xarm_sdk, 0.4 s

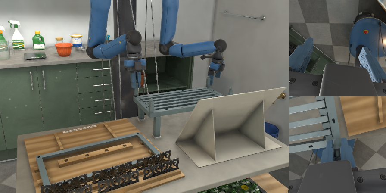R 318 -176 1046, 19 -4 -98, -17 -99 1, 15. L 267 408 968, -21 15 -97, 34 -92 -21, 94. Base. Camera 1412 -826 1492, -78 50 -37, 53 85 2
right.set_servo_cartesian([318.0, -176.4, 1045.8, 179.3, -11.1, -9.4])
right.set_gripper_position(137)
left.set_servo_cartesian([266.7, 408.3, 968.4, -167.8, 8.0, 21.8])
left.set_gripper_position(850)
base.move(0.0, 0.0, 0.0)

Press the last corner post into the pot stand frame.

right.set_servo_cartesian([316.4, -171.3, 1040.9, 180.0, -11.0, -9.8])
right.set_gripper_position(1)
left.set_servo_cartesian([267.3, 408.1, 968.3, -167.8, 8.0, 21.8])
base.move(0.2, 0.0, 0.0)
